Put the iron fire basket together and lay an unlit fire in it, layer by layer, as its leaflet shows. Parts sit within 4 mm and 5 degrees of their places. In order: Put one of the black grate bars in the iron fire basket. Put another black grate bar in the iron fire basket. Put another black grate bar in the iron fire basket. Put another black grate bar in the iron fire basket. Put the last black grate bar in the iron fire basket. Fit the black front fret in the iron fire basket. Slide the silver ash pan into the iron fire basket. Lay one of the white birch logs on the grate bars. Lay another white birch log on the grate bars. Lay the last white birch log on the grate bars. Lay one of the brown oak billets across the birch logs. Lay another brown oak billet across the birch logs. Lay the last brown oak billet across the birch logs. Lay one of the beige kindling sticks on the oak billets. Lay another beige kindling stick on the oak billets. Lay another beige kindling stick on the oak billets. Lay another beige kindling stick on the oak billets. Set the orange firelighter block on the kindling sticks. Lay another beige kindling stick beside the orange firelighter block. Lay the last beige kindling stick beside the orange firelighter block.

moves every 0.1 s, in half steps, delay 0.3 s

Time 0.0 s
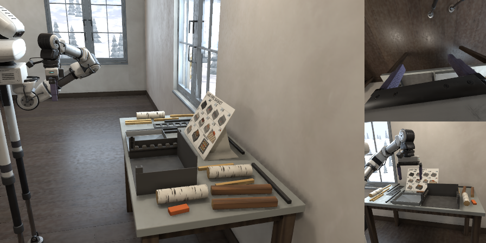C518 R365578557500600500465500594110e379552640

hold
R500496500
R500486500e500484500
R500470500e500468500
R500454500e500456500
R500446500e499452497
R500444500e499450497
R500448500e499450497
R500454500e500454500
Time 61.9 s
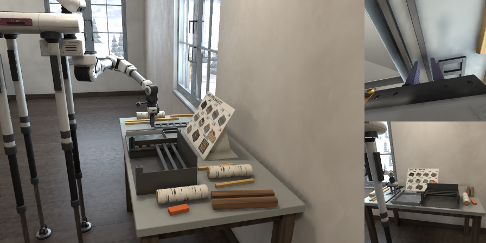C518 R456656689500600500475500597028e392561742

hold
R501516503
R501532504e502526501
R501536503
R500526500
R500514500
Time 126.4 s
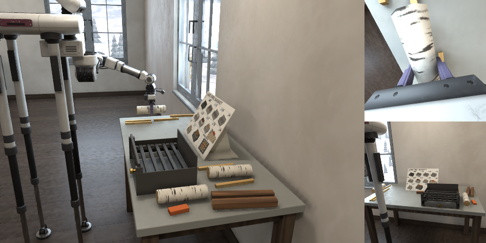C518 R449647737500600500522500402052e364559744

R516474388
R517478384
R516478379
R518474380
R521470383
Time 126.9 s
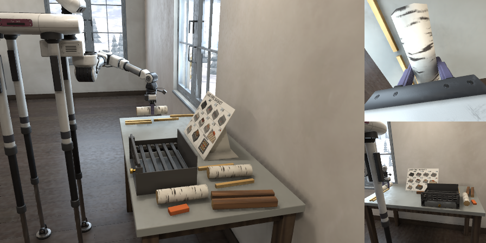C518 R453641709500600501523501403052e373556744

R519470384498500499500
R516474386
R516474388
R519476391
R519476391
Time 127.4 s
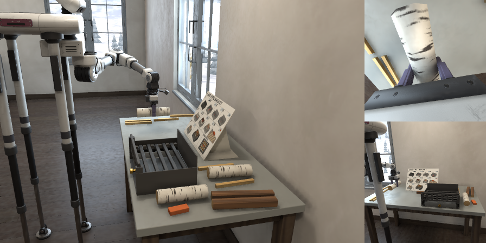C518 R458634680500600500523500403052e393553741

R520474389500498500500
R518470388e592498439
R515468390
R513470391
R511474388
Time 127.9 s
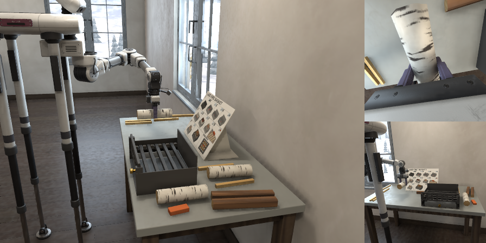C518 R463628652500600500524500403052e416551730

R512478386
R516478386
R516478388
R515480385
R515484385
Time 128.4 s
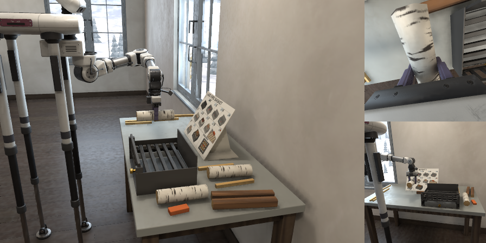C518 R467622624500600500524500403052e438550711

R519484384
R521488385498498499500
R520496387
R515520396
R513548412
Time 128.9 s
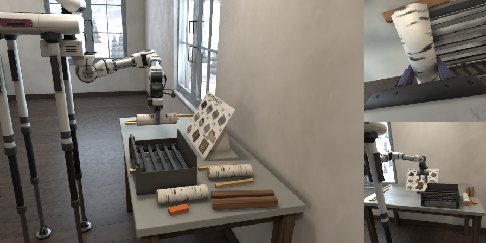C518 R471618595500600500524500403052e452548685

R508576448
R503590482e509556478
R499580502
R499554504
R500526500
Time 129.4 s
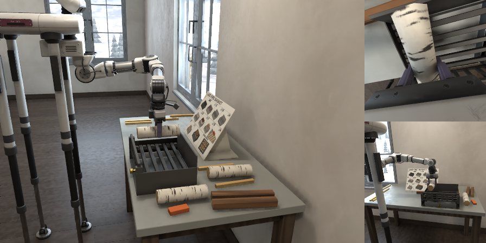C518 R475628574500600500525500403052e458554662

hold
hold
R499498502
hold
hold
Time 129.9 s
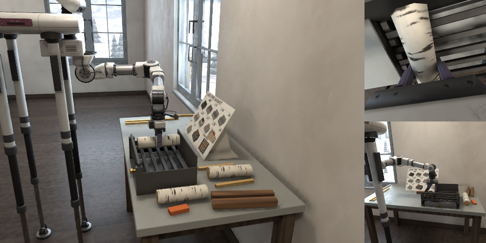C518 R475638574500600500525500403052e459562661

hold
R500508500
R498518499
R498522499502500501500
R500516500
R502510501
R501508503500500500515
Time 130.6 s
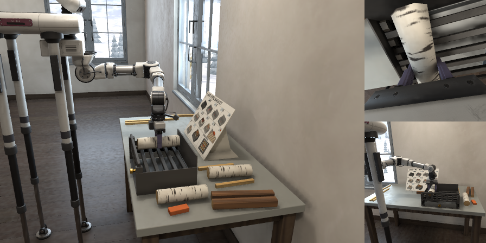C518 R474640574500600500525500403052e459562661

R501506503500500500512
R500502500
R500500500
hold
hold
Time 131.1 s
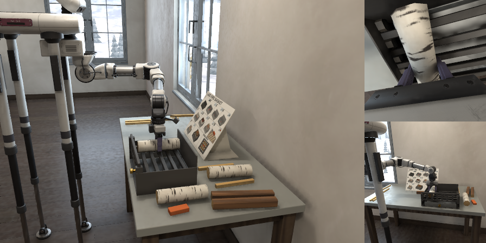C518 R475643574500600500525500403052e459564661

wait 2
R500478500
R500454500
R503428499
R503416499
R502424501
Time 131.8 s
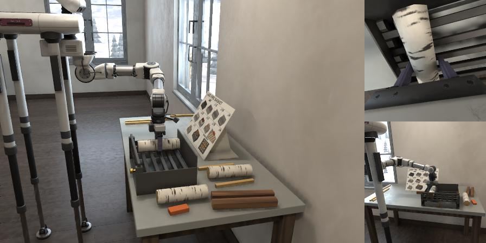C518 R475641574500600500525501403064e459563661

R499446502
R499474502
hold
hold
R500500500
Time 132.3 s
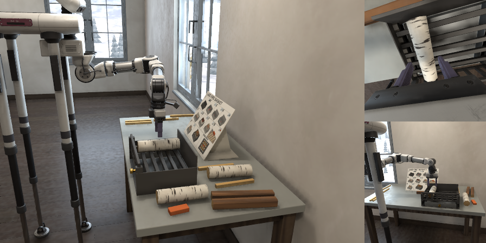C518 R475624575500600500525500403064e458554662

hold
B501499500
B501497500
B501493500
B500488500
B501483500
B501479500
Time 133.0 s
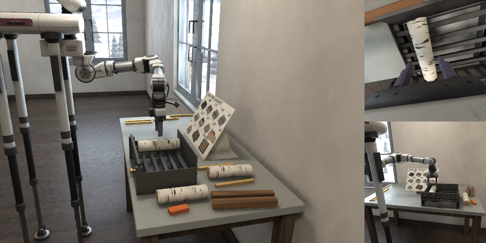C518 R475624574500600500525500403064e459554662

B502476500
B502472500
B503469500
B503466500
B503463500
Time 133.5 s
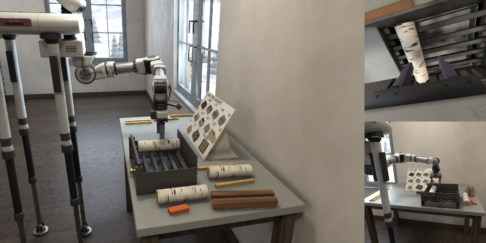C518 R478624565500600500525500403064e461554654

B503460500
B503458500
B503456500
B503454500
B504453500
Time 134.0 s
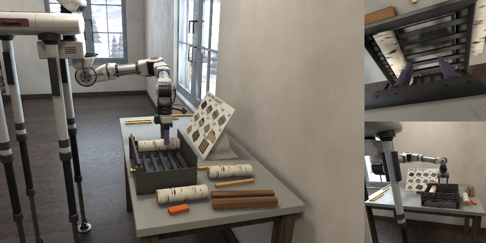C518 R484624548500600500525500403064e467554637

B504453500
B504452501
B503452501
B503452500
B503453500
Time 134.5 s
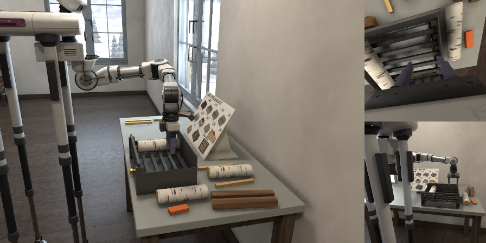C518 R492624525500600501525501403064e474554615

B504454500
B504456500
B503457500
B503459500
B503462500
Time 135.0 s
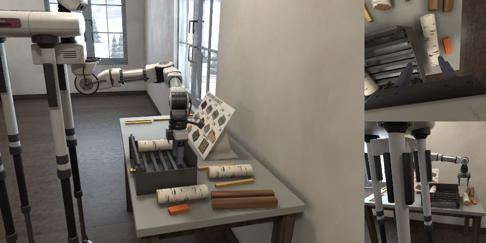C518 R500624503500600501525501403064e482554593

B503465500
B502468500
B502471500
B502475500
B502479500
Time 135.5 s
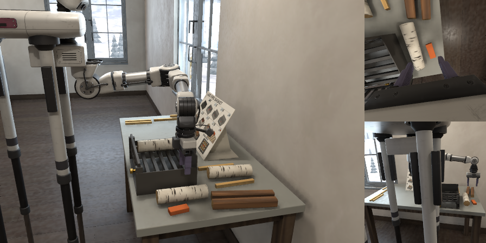C518 R506624485500600501525501403064e489554574

B501483500
B501487500
B500491500
hold
hold
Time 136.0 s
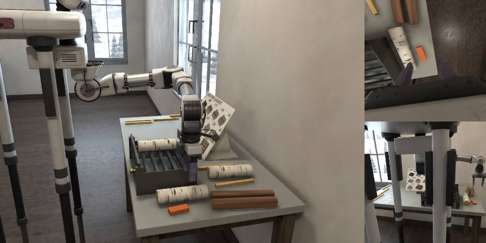C518 R509624474500600501525501403064e492554562

hold
hold
hold
hold
hold
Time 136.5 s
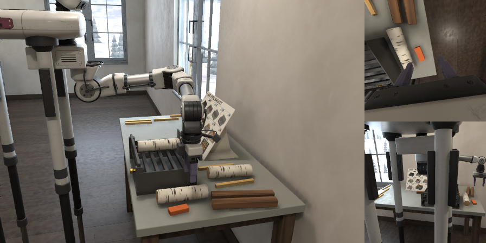C518 R510624473500600500525501403064e493554560

R515506519
R532512539500502500500
R550516562
R559516575500502500500
R564518585500504500500
R564520585
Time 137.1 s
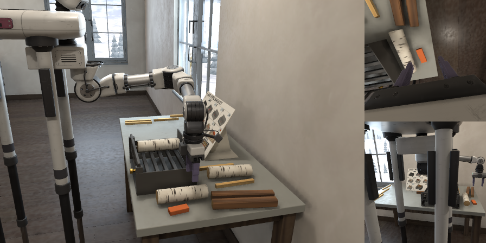C518 R513625476500600501525501403064e493554563

R564522585500504500500
R563524587
R567524590500502500500
R566524592500502500500
R564522591500504500500
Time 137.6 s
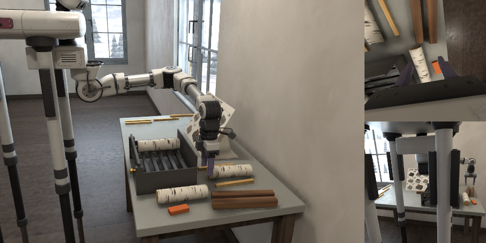C518 R528630496500600500522500402064e490557577

R561520588501504498500
R561520586
R563522587501502498500
R564522591500504500500
R562522590
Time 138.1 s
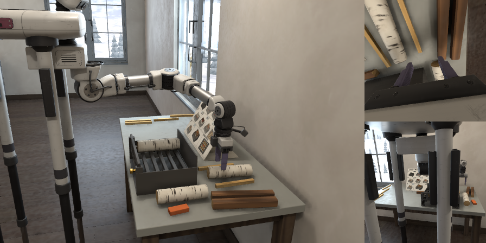C518 R544635519499600500519500402064e487561587

R559528585
R553538571501502498500
R536542545
R519538520
R505522506
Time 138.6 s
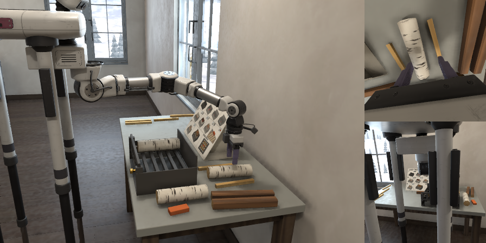C518 R559641541499600500517500401064e486566590

hold
R498500499500500500500
R501500498
hold
hold
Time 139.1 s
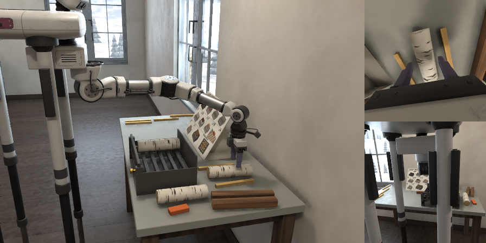C518 R564648548500600500516500401064e486570589

hold
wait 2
R482508499
R467518498
R467532498
R480538498
